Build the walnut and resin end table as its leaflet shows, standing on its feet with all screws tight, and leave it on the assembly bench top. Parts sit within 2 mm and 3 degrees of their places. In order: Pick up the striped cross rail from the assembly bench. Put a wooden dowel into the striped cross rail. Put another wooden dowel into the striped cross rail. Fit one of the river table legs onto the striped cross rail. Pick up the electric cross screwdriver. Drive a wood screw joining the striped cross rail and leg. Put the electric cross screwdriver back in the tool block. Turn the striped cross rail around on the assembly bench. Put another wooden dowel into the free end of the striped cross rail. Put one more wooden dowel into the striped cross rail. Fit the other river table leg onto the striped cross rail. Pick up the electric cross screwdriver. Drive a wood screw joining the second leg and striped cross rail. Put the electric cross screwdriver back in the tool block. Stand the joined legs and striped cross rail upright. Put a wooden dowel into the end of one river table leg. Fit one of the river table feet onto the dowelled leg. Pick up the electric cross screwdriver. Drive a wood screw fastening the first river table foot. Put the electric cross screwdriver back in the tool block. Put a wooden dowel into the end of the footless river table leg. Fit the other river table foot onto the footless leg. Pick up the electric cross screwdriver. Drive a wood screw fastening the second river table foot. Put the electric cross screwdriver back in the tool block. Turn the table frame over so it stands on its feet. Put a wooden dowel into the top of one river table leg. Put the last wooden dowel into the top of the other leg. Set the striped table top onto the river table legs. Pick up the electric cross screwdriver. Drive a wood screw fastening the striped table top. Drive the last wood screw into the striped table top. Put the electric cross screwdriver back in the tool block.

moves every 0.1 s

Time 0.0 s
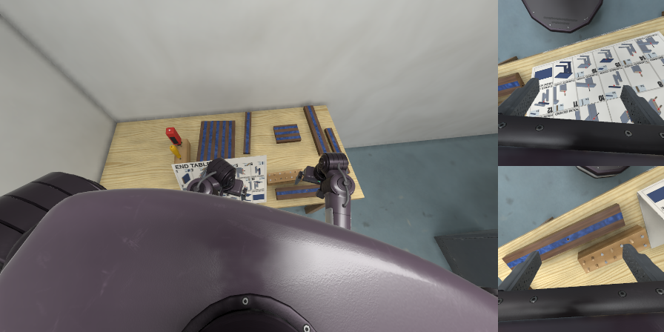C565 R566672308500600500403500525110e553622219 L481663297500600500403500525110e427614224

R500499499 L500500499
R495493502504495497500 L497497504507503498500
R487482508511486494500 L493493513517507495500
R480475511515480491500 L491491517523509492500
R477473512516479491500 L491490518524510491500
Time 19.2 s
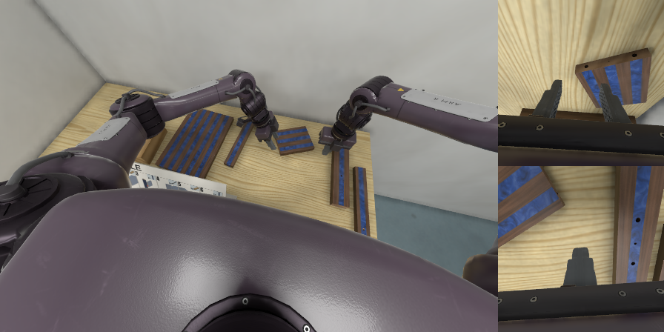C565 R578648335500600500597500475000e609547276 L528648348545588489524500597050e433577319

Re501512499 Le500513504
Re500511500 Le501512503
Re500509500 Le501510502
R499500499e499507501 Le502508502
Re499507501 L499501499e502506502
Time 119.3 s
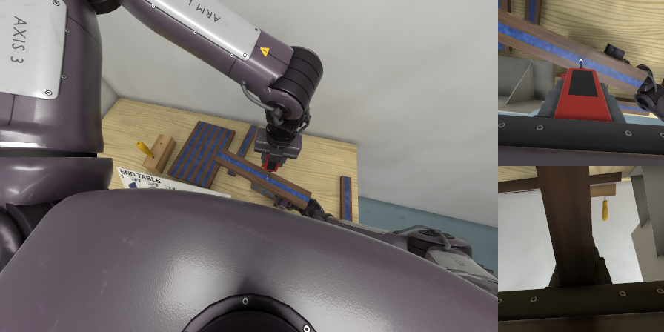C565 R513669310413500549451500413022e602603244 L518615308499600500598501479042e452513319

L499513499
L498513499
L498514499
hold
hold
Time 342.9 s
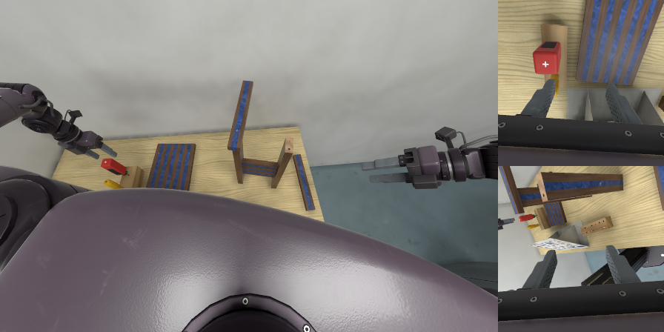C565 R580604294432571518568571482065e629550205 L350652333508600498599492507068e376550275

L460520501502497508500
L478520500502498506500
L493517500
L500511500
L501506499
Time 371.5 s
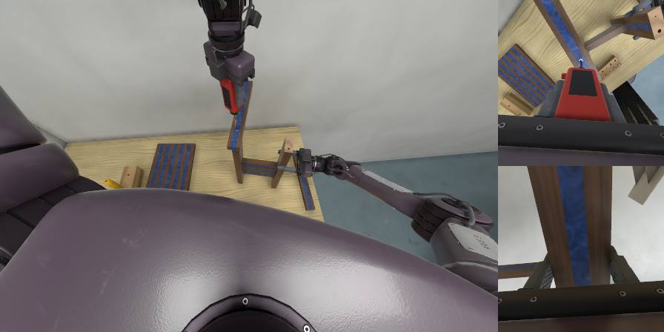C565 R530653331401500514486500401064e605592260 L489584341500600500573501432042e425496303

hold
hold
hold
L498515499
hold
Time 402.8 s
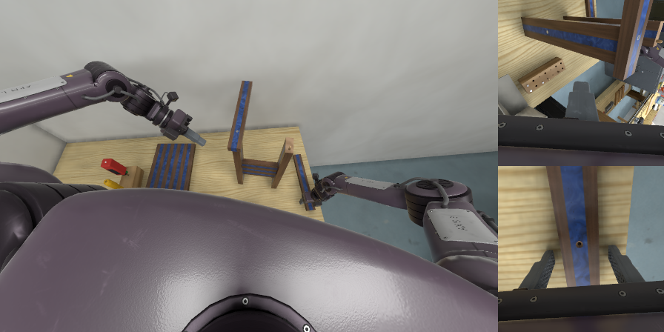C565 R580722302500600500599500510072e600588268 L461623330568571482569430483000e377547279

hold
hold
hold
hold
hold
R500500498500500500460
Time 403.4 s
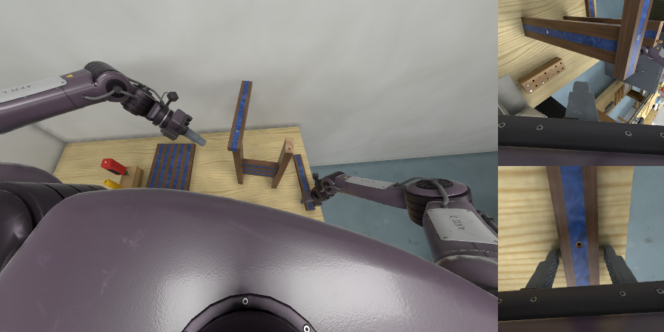C565 R580722302500600500599500510053e600588268 L461623330568571482569430483000e377547279

R500500498500500500460
R500500499500500500490
R500500499500500500490
R500500499500500500490
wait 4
R501483499 L501509500492493497540
R501465499 L503520502482486493540
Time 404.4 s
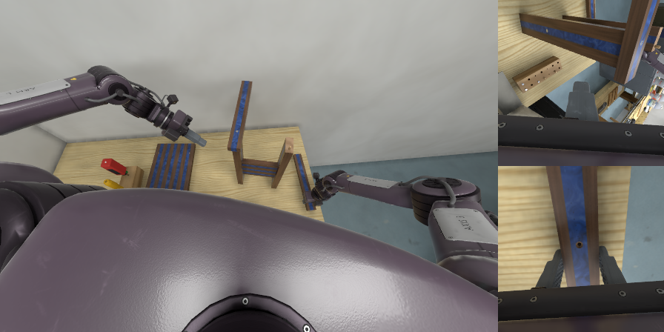C565 R580717302500600499599500510043e602586268 L462625330572567481567426494000e377547280

R500453502501501500500 L503526503476482491540
R498448503 L503529504473479491540e508508517
R495445505500502500500 L503531504471479491540e510514518
R491446506500503500500 L503531504470481491540
R489447508500503500500e509472502 L503530504469483490540
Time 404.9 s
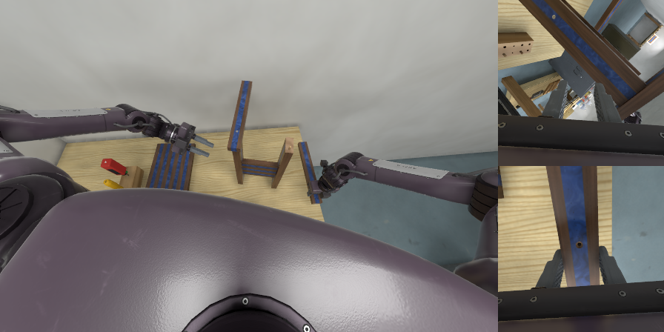C565 R577689305500600500600500507043e614570265 L463642333588542480546431556042e382553289

R489448509500503500500 L503530504468484490540
R488447509500504500500 L503530505467486490540
R488446509501504500500 L504530505466489490530
R488446509501503500500 L504530503465491490500
R489447509500503500500 L504529503466492490500
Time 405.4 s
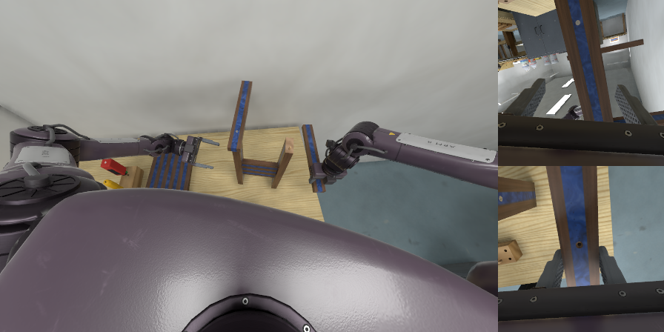C565 R570660310500600500600500500043e618556265 L465659336598512482520475595094e392577294

R488447510500503500500 L510524501471494491500
R487446511500503500500e496476508 L517518499478495493500
R486447511501503500500e492468511 L523510498488497497500
R485448512501503500500e489459512 L524503497
R484449512500503500500e485455512 L516498498
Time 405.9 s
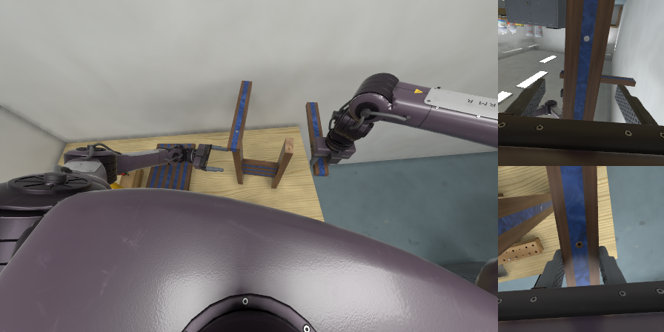C565 R562632316500600499600500494043e614540270 L475666336599500486514501599094e403593292

R482449513500504500500e480453511 L505499498
R481449515501504500500e477451508
R481453515501503500500e477458505
R483466513501503500500e480474506
R486481511e483485507 L501499499500500500500
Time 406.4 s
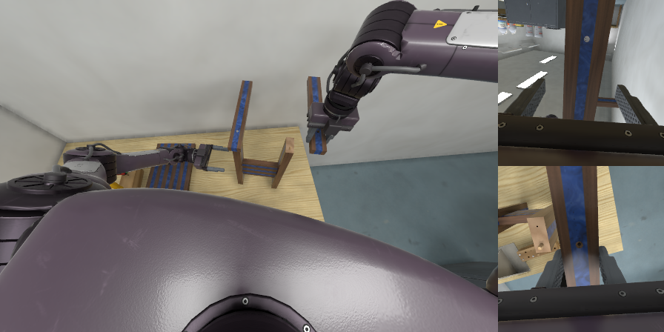C565 R552609324500600499599500487043e603518274 L475666336599500486514500599094e403593292

R493498506501501500500e488491506
R499510501e494498504
R501511499
R501506498
hold
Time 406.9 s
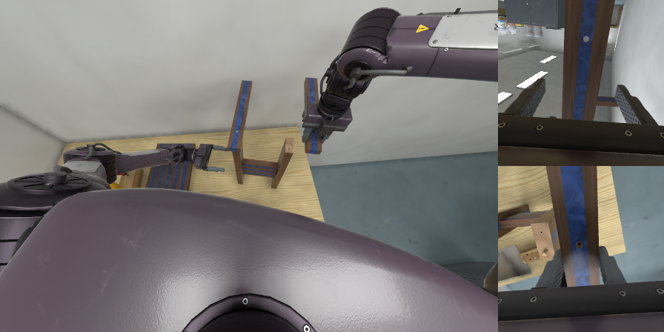C565 R551612325500600499599499486043e600516276 L475665336599500486514500599094e403593292

R500500498502500500500
hold
hold
hold
L510498498500501500500
L519498498
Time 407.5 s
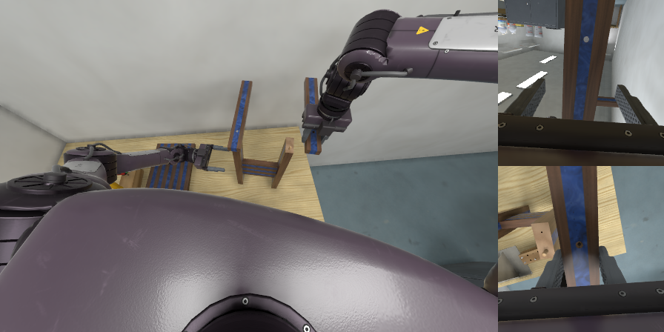C565 R551612325500600499599500486043e600516276 L477665336599500486514500599094e404593292

L526498496500501500500
L529499495500501500500
L528499495
L524499495
L518498496
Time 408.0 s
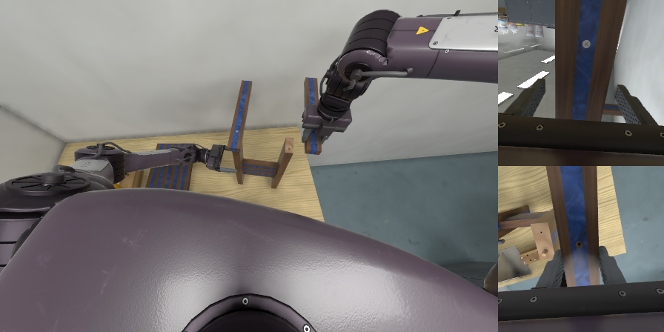C565 R551612325500600499599500486043e600516276 L491665335599499484516500599094e407595294

L513498496
L507499498
hold
hold
L500499498501500500460
L500499498501500500460
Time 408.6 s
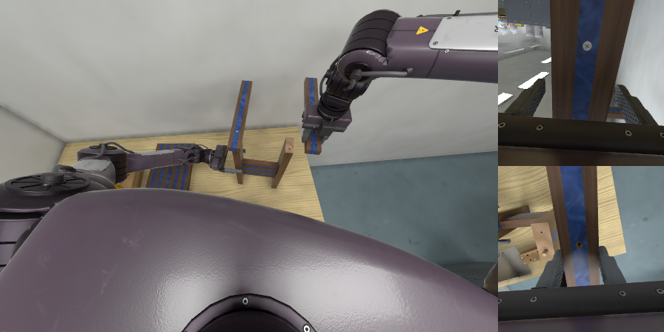C565 R551612325500600499599500486043e600516276 L494665334599499484516500599094e408595294

L500499499500500500460
hold
L501499498500500500460
L501499498500500500460
L501499498500500500490
L501499498500500500490
L501499498500500500490
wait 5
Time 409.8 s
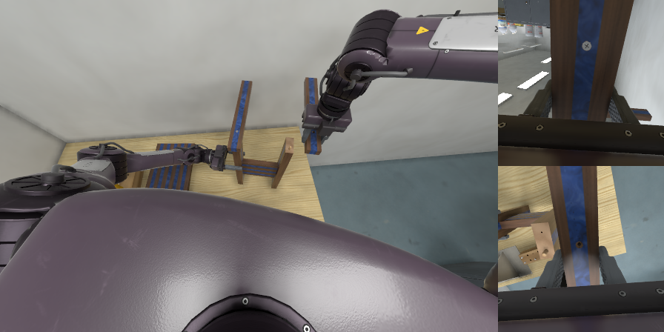C565 R551612325500600499599500486043e600516276 L494665334599499485515500599064e408595294

R494500500
R487501501502500500500
R481502501
R478502501
R479502501502500501500
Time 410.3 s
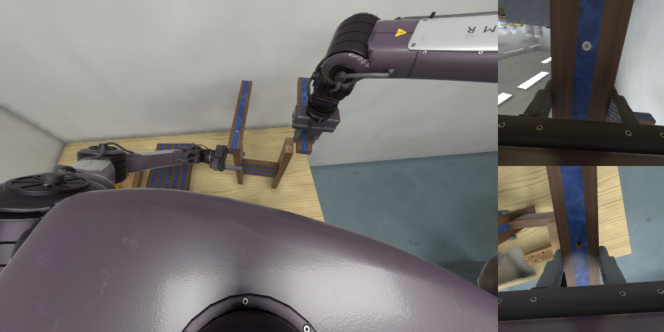C565 R543614326500600500599500486043e595517280 L494665334599499485515500599064e408595294

R481501501
R486500500
R491501500
R496503500
R499505499
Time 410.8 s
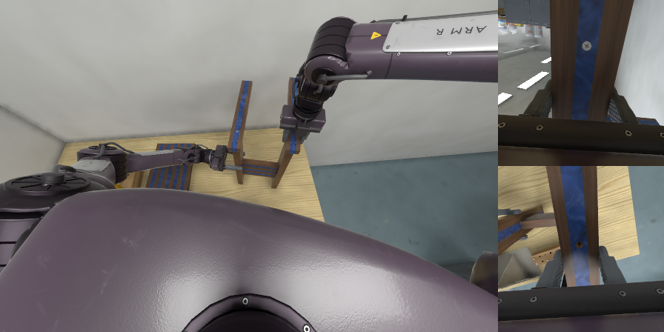C565 R536615327500600501599501486043e591519283 L494665334599499485515500599064e408595294

R501505498
R501504498
R501503498
R501503499
R501503499
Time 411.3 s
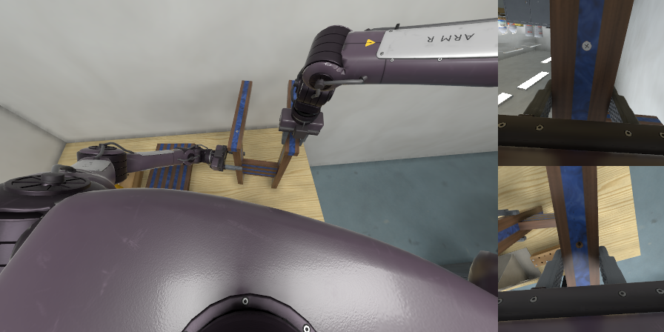C565 R536618327499600501599501486043e591520284 L494665334599499485515500599064e408595294

R501504499
R501504498
R501504498
hold
R501502499
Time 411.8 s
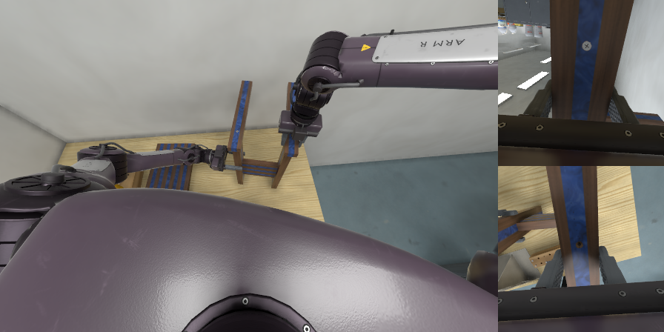C565 R536620327500600501599501486043e591521285 L494665334599499485515500599064e408595294

hold
R501502499502500500500
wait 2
R501503499
R501506499
R501508499
R501509499
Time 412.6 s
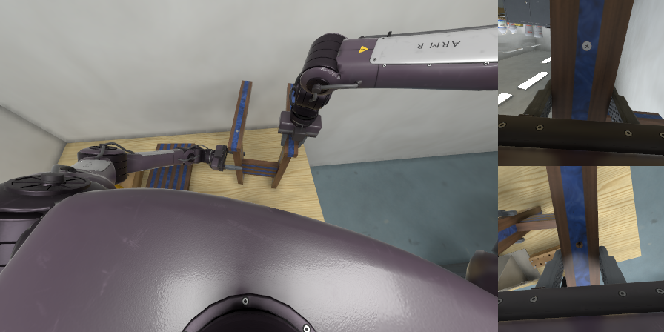C565 R536621328500600501599500486043e591522285 L494665334599499485515500599064e408595294

R501511499
R501512499
R501512499
R501512499
R501513499
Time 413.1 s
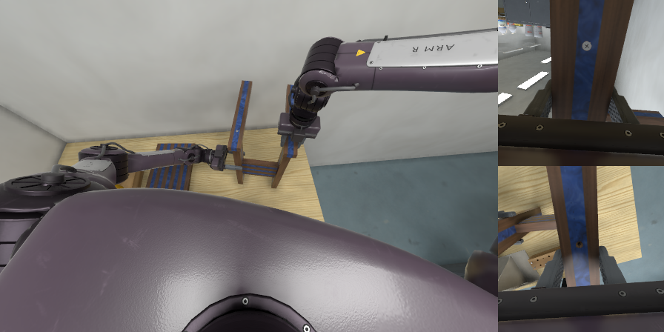C565 R536623328500600502599500486043e590523286 L494665335599499485515500599064e408596295

R501513499
R501514499
hold
hold
R501515499
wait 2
R502510499
